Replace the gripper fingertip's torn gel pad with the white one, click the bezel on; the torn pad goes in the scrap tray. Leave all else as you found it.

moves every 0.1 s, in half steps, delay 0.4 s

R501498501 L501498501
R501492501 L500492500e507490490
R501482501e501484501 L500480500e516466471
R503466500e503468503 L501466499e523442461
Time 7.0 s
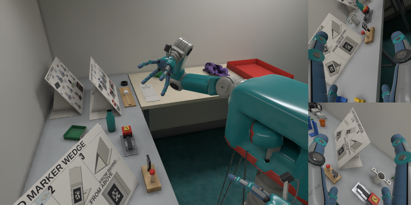C529 R497582442438543434450543575126t500427623i572500623m500572623r428500623e533616521 L554623339430536562566500575126t500573623i573500623m500427623r427500623e633661294

R503454500e504456504 L503454500e522430463
R501444501e503446503 L503444500e515424464
R501444501e501444504 L501444501e511428469
R500452500e503452503 L500452500e511438480
R500454500e503458503 L500456500e511442486
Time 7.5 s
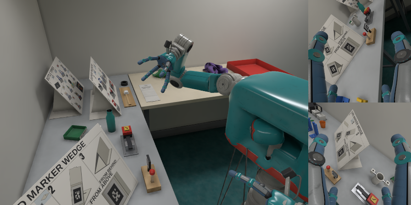C529 R498576442438543434450543575126t500427623i572500623m500572623r428500623e533609522 L554617339430536562566500575126t500573623i573500623m500427623r427500623e636650287

R501454501e501458501 L500454500e511442486
R503456500e503458503 L501456499e511442486
R501458499e503460503 L503458500e511442486
R500460500e503462503 L501458501e511442486
R500464500e504466501 L501464501e514444488
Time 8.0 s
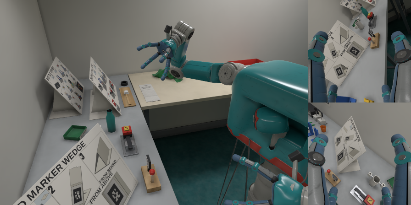C529 R497562442438543434450543575126t500427623i572500623m500572623r428500623e534595522 L554604339430536562566500575126t500573623i573500623m500427623r427500623e638633281

R501476501e507478501 L500476500e518454490
R501488501 Le514472491
hold
hold
hold
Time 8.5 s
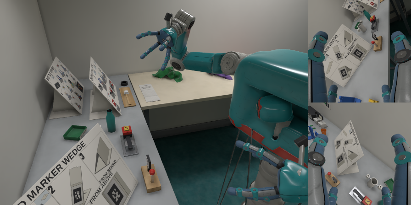C529 R497553442438543434450543575126t500427623i572500623m500572623r428500623e535586523 L554595339430536562567500575126t500573623i573500623m500427623r427500623e642618278

hold
B499500498
B496500491
B490500478
B484500463
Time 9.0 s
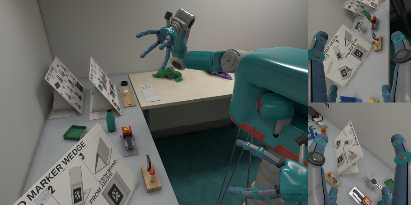C529 R497553442438543434450543575126t500427623i572500623m500572623r428500623e535586523 L554595339430536562567500575126t500573623i573500623m500427623r427500623e642616277

R510496507 B478500450
L503496503 B473499438
L499498501 B470498427
L499498501 B468498417
R503496503 B466497408
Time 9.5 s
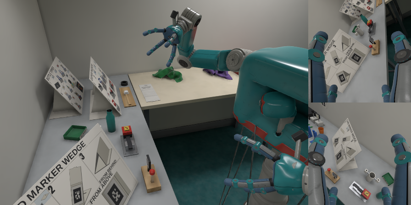C529 R508553455433543439456543579126t500427623i572500623m500572623r428500623e551586532 L555595347436536568573500569126t500573623i573500623m500427623r427500623e638616278

B466497402
B467496400
L499498501 B469495404
B473494412
L501498499 B479492422
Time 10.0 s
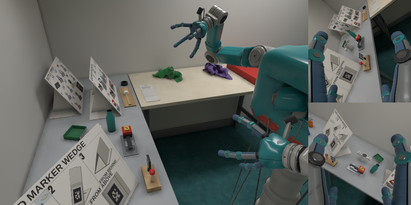C529 R541553487420543457476543587126t500427623i572500623m500572623r428500623e597586549 L561595371454536581587500549126t500573623i573500623m500427623r427500623e626616283

B484492435
R496498499 B491491452
L499498499 B499490470
R496498499 B509490482
B522490488
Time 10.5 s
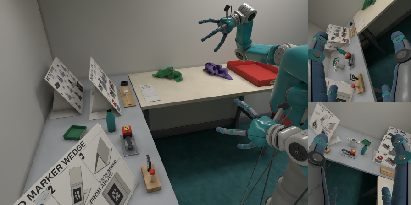C529 R567553505414543472492543590126t500427623i572500623m500572623r428500623e639586557 L566595388469536588594500533126t500573623i573500623m500427623r427500623e613616290

R494500500 L499498499 B535490494
L496500499 B546492500
B554493496
B561493492
B566494490
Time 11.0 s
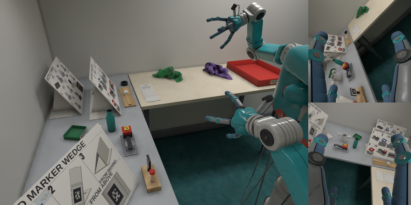C529 R571553516411542482502543590126t500427623i572500623m500572623r428500623e648586560 L557594399479536591598500522126t500573623i573500623m500427623r427500623e592616297

B568494489
R499498499 B568494488
B563494490
B555495496
B547494501
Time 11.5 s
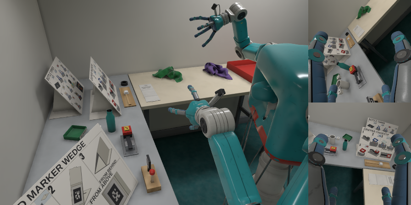C529 R550553528410543491511543590126t500427623i572500623m500572623r428500623e631586564 L525595413488536593599500512126t500573623i573500623m500427623r427500623e550616308

B537494506
B525494511
hold
hold
hold
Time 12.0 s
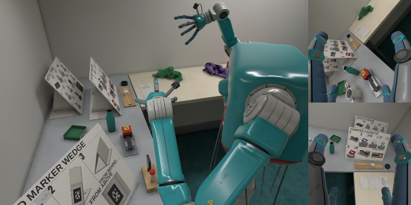C529 R533554541410543499520543588126t500427623i572500623m500572623r428500623e619586569 L497595429497536593600500503126t500573623i573500623m500427623r427500623e515616321

hold
hold
hold
hold
hold
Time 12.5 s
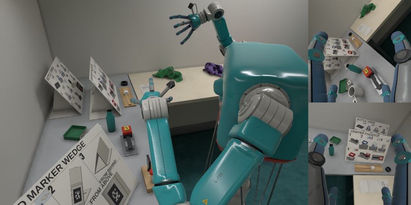C529 R529553539410543496517543589126t500427623i572500623m500572623r428500623e612586570 L497595426494536593600500506126t500573623i573500623m500427623r427500623e516616320

hold
hold
Li501500499r499500499 B500500500
Li507500497r493500497
Li514500493r486500493
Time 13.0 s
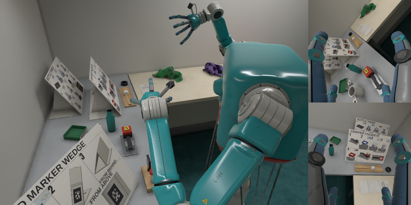C529 R529553539410543496517543589126t500427623i572500623m500572623r428500623e612586570 L497595426494536593600500506126t500573623i573500623m500427623r427500623e516616320

Li514500492r486500492
R499498501 Li514500491r486500491
Li511500492r489500492
Li509500493r491500493
R503498500 L501498501
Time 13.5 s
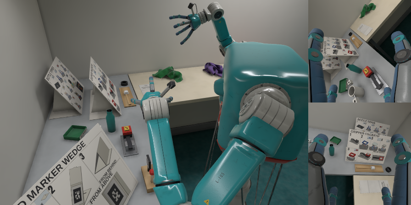C529 R529553539410543496517543589126t500427623i572500623m500572623r428500623e612586570 L497595426494536593600500507126t500573623i584500618m500427623r416500618e517616320

hold
Ri502500499r498500499
Ri508500496r492500496
Ri516500491r484500491
Ri516500491r484500491
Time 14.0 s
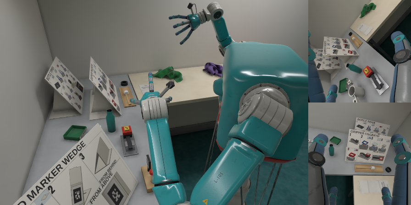C529 R529553539410543496517543589126t500427623i572500623m500572623r428500623e612586570 L497595426494536593600500507126t500573623i595500609m500427623r405500609e516616320

Ri514500491r486500491
Ri510500493r490500493
Ri507500494r493500494
hold
hold
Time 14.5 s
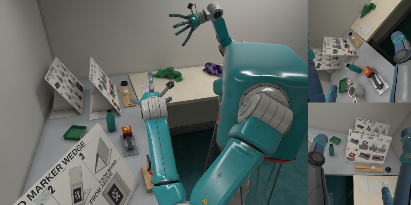C529 R529553539410543496517543589126t500427623i590500613m500572623r410500613e612586570 L497595426494536593600500507126t500573623i596500609m500427623r404500609e516616320

R499500499499502499500t500508500m500492500 L500500500499498499500t500492500m500509500
R494506497494504497500t500512500m500488500 L499504504496496496500t500488500m500512500
R489512497490506496500t500511500i501500500m500489500r499500500 L495510511491494489500t500489500m500511500
R483520497486508492500t500509499m500490499 L489518517487492485500t500491499m500510499
R477526498480512489500t500507500m500490500 L486524523483486481500t500494500m500511500
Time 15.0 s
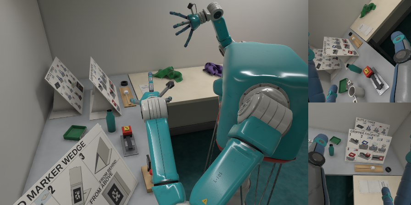C529 R529553539410543497517543588126t500429623i595500609m500571624r405500609e612586571 L496595427494536593600499507126t500571623i596500609m500429623r404500609e516616320

R476532496477516489500t500505500m500489500 L486528526481482479500t500495500m500511500
R473536496476518488500t500505500m500488500 L485530527480482478500t500495500m500512500
R472536495476518488500t500506500m500489500 L484532529480480478500t500493500m500512500
R470536496476518488500t500507500m500489500 L484532529480478478500t500492500m500505500
R470536496476520488500t500508500m500488500 L484532529481478479500t500492500m500505500
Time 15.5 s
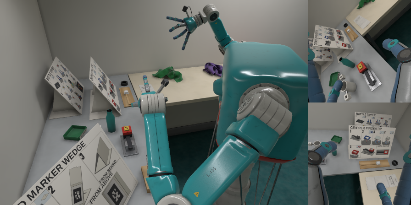C529 R524560539413550498529554579095t500444623i597500608m500553623r403500608e611583571 L493601431490549587597487518095t500556623i596500609m500447623r404500609e510615326

R473536496477520486500t500508500m500488500 L484530529480476481500t500492500m500503500
R473536496477520486500t500508500m500488500 L484530529481474482500t500493500
R472536498477522489500t500509500m500494500 L484530529483474483500t500493499i499500501m500516497r501500501
R472536495477522489500t500512500m500495500 L484532529481474485500t500498500i501500500m500501500r499500500
R472538495479522488500t500512500 L484532529481472485500t500499500
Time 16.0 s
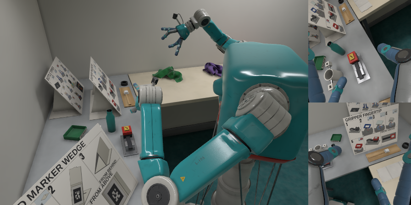C529 R515572537421561501551565556066t500456623i596500608m500535624r404500608e607579572 L488611439485567572586472544072t500544623i596500609m500458623r404500609e503613339

R472540495479524488500t500509498i499500501m500485495r501500501 L484532529483470486500
R472542495480524489500t500503500i499500500m500499500r501500500 L484532529483470486500
R472544495480524489500t500501500 L485532530483470489500
R470548496481526488500i500500499r500500499 L485530530484470490500e500500558
R470550496481526488500i503500497r497500497 L484530529484468490500e502500558
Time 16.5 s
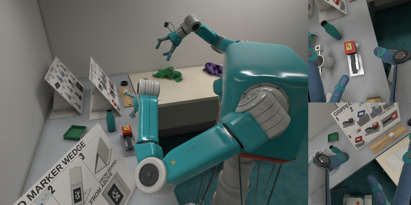C529 R507583536429570503568568529039t500471623i596500609m500523622r404500609e597580571 L483621447479580555567470568066t500540623i595500609m500460623r405500609e499612353

R472550495481526490500i503500497m500502500r497500497 L482532527484468493500e504498557
R472554495481526490500 L484532529486468495500e502492555
R472556495484528490500i503500497r497500497 L486532529486468495500e498484551
R472558495484528490500 L484532529487466496500e494472550
R472562495484528490500 L481532529486466497500e494468552
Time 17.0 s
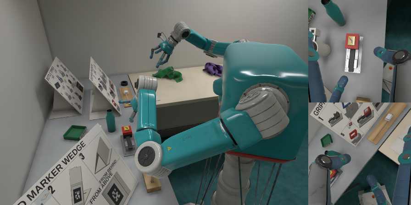C529 R500596535437578506578563503044t500471623i593500611m500528623r407500611e587587568 L478629454474589538544476587066t500540623i595500610m500460623r405500610e499611368

R473564496486528489500 L482532530486466500500e497466555
R473564496487530490500 L484532529487466502500e501466557
R470564496489530492500 L482530527489466503500e507468559
R472566495489528492500 L482530527489466503500e518476565
R474564495489528492500 L485530527489466506500e527482570
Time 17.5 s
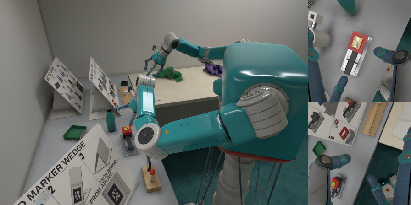C529 R492613534447584509580553473044t500471623i593500612m500529623r407500612e577596563 L473639461469593516514487598066t500540623i595500610m500460623r405500610e498604383

R479552496490524493500 L488526524492472506500e525480563
R483542497493520496500 L489520520493478504500e524476556
R489528497497514497500 L492512511494484503500e519480541
R494516497497508497500 L497506506496490504500
R499504499499504499500
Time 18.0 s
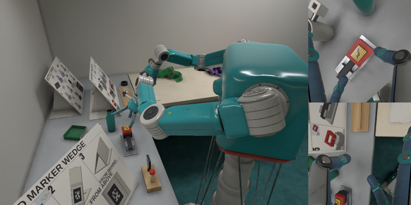C529 R484630534457590512574542448044t500471623i593500612m500529623r407500612e570604555 L468648468464593496484498599066t500540623i595500610m500460623r405500610e503597400

L501498501
hold
hold
hold
L501496499
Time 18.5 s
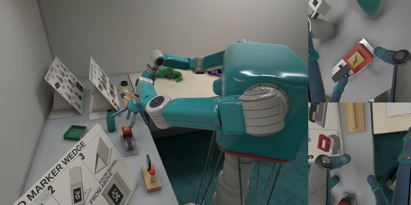C529 R482635533460591513571540441044t500471623i593500612m500529623r407500612e568606553 L467651470462592490475500597066t500540623i595500610m500460623r405500610e506594406

R503496500
R503494500
hold
hold
hold
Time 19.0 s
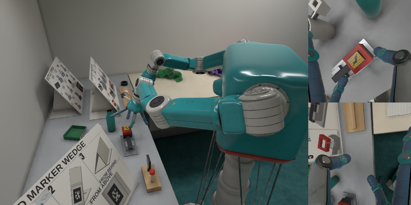C529 R482635533460591513571540441044t500471623i593500612m500529623r407500612e568606553 L467650470462592490476500597066t500540623i595500610m500460623r405500610e506594406

L499502496
L496508493
L490518487501498499500
L488526486
L491530486
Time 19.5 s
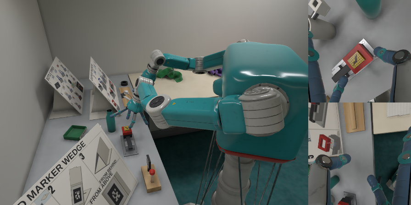C529 R483634533460591513571540441044t500471623i593500612m500529623r407500612e568606553 L467651470462592490476500597066t500540623i595500610m500460623r405500610e506594406

L496528493
L499522496
L501514499
L501506499
hold
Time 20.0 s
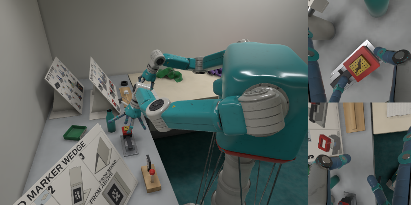C529 R483634533460591513571540441044t500471623i593500612m500529623r407500612e568606553 L464659467463592490475500597066t500540623i595500610m500460623r405500610e506597405

hold
hold
hold
hold
L501494499
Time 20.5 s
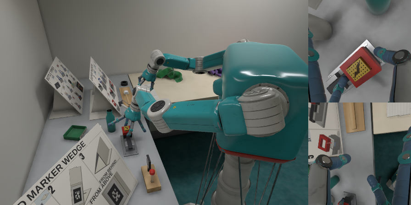C529 R483634533460591513571540441044t500471623i593500612m500529623r407500612e568606553 L464660467463592490475500597066t500540623i595500610m500460623r405500610e507598405

hold
hold
hold
Lt500492500m500509500
Lt500488500m500512500
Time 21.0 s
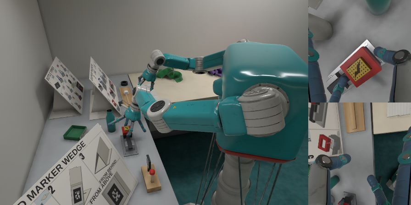C529 R483634533460591513571540441044t500471623i593500612m500529623r407500612e568606553 L464660467463592490475500597066t500540623i595500610m500460623r405500610e507598405

Lt500488500m500512500
Lt500491497i500500499m500513496r500500499
Lt500479491i498500501m500529486r502500501
Lt500468482i496500503m500543471r504500503
L503494500t500466480i495500504m500544469r505500504
L503488500t500464478i496500503m500546467r504500503
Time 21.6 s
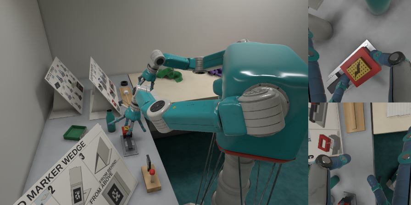C529 R483634533460591513571540441044t500471623i593500612m500529623r407500612e568606553 L464660467463592491475500597050t500532624i595500610m500468624r405500610e507598405

L503484500i498500502
L503480500i499500501m500546466r501500501
L504484499t500465479i499500500r501500500
L501490499
L501486499
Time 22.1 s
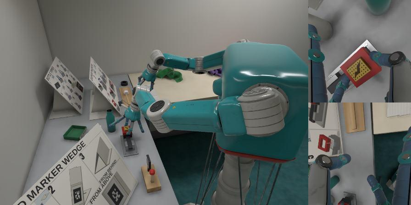C529 R482634533460591513571540441044t500471623i593500612m500529623r407500612e568606553 L464659467463592490475500597046t500530622i586500617m500470622r415500617e507598405

L503478500i501500499r504500502
L503464500r506500503
L501450499
R500498494499502501500 L508438489501504499500r505500503
R498498484497504500500 L522436466501510499500
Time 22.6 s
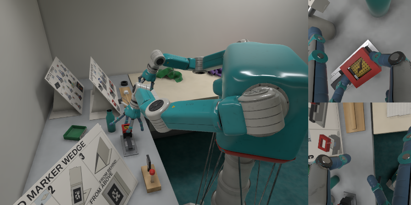C529 R483634533460591513571540441044t500471623i593500612m500529623r407500612e568606553 L464655467463592491475500597046t500530622i581500620m500470622r416500618e505596404

R495500465493508502500 L536442440504518499500e450498405
R490502444490512502500 L549458420506524497500e453506385
R484506424484518502500 L556472410507528496500
R480508408480522500500 L558476406507528496500
R478510399477526500500 L556476407507528498500
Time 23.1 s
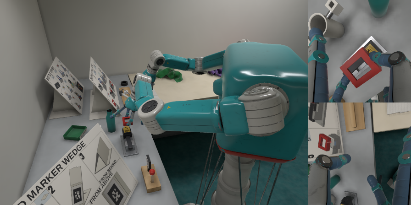C529 R482635530460591512569538438044t500471623i593500612m500529623r407500612e567607551 L468641460463593495482498598046t500530622i580500620m500470622r423500622e497593391

R480512394477526500500e458510448 L558476408508530500500
R478514393477526500500e459508447 L558474408508530500500
R478518396477526500500 L556474410507528501500
R478522396477526500500e466512437 L552478417506526503500
R478522399479524499500e468502444 L544480428504522501500
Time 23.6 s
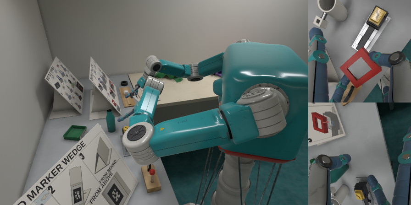C529 R476638505461592503554525420044t500471623i593500612m500529623r407500612e556612538 L482634436464593512508491599046t500530622i580500620m500470622r423500622e491596360

R480522406482524499500 L533484446504516501500
R484520418483520497500 L522490466503510500500
R488514438487514499500 L512494481501506499500
R492508462492510500500 L506494494
R498504479494506500500
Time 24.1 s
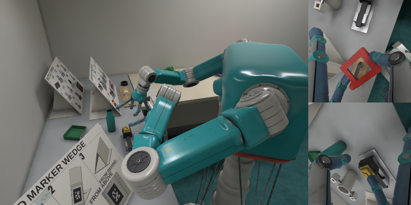C529 R470644478462592494533508406044t500471623i593500612m500529623r407500612e547615522 L495629416466591525530485594046t500530622i580500620m500470622r423500622e494594335

L503498500
R501498499
hold
hold
R497504497
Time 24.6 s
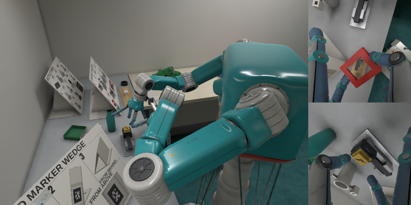C529 R468647468463592490525500403044t500471623i593500612m500529623r407500612e545616514 L496628414467591526532485593046t500530622i580500620m500470622r423500622e495593332

R493510496
R487518490
R483526489
R484530490e494496492
R491530494e494492503
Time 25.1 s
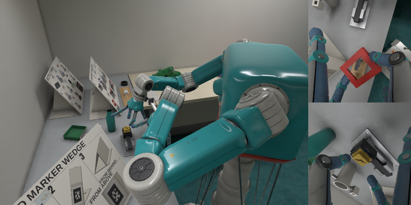C529 R467648467463592490525500403044t500471623i593500612m500529623r407500612e544616514 L496628414467591526532485593046t500530622i580500620m500470622r423500622e495593332

R496524499501500501500e499494504
R500516500
hold
R501500499
hold
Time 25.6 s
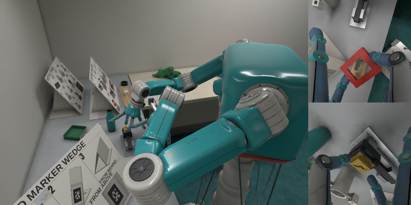C529 R464656466463592491525500403044t500471623i593500612m500529623r407500612e543615512 L496628414467591526532485593046t500530622i580500620m500470622r423500622e495593332

hold
Rt500504500m500496500
Rt500510500m500495500
Rt500505500m500495500
Rt500505500m500495500
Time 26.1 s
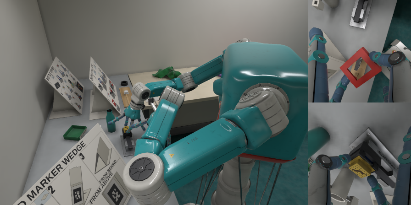C529 R464657466463592491525500403044t500471623i593500612m500529623r407500612e543615512 L496628414467591526532485593046t500530622i580500620m500470622r423500622e495593332

Rt500503500m500495500
Rt500504499i503500497m500495498r497500497
Rt500508497i501500499m500488495r499500499
R501498501t500512494i499500501m500481491r501500501
Rt500512494i496500503m500479490r504500503
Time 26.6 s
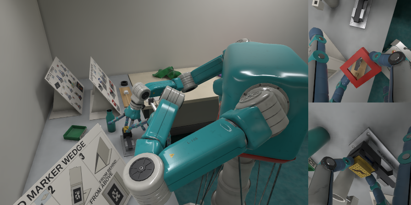C529 R464657466462592490525500403032t500479623i593500612m500524624r407500612e543615512 L496628414467591526532485593046t500530622i580500620m500470622r423500622e495593332

Ri496500503r504500503
Ri496500503r505500503
Ri495500503r505500503
Rr505500503
Rr506500503
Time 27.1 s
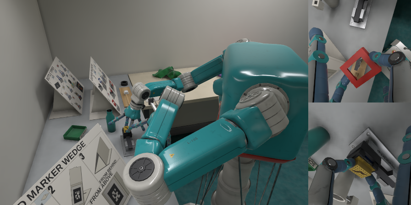C529 R464657466462592490525500403029t500482622i589500615m500524624r411500615e543615512 L496628414467591526532485593046t500530622i580500620m500470622r423500622e495593332

Ri496500502r506500503
Ri495500503r505500503
Ri495500503r505500503
Ri496500502r504500502
Rr502500501
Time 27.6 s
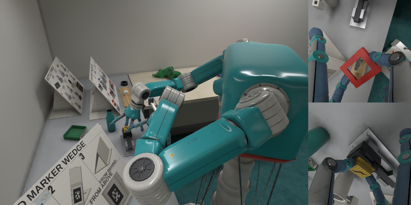C529 R464657466462592490525500403029t500482622i583500618m500524624r419500619e543615512 L496628414467591526532485593046t500530622i580500620m500470622r423500622e495593332

hold
Ri498500501r501500500
Rr501500500
hold
hold
